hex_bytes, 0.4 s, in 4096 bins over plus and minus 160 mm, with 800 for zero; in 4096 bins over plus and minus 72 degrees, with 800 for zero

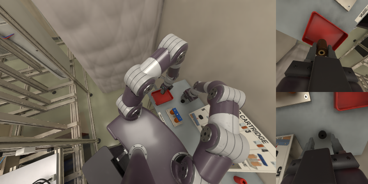R 414 753 312, 0 100 0, -39 0 92, 58. L 223 700 374, 0 100 0, -75 0 -66, 37. Base. Camera 1689, 0 89 46, 100 0 0

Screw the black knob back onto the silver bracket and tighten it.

80081190D800800800630800800800800800800BCD800800800
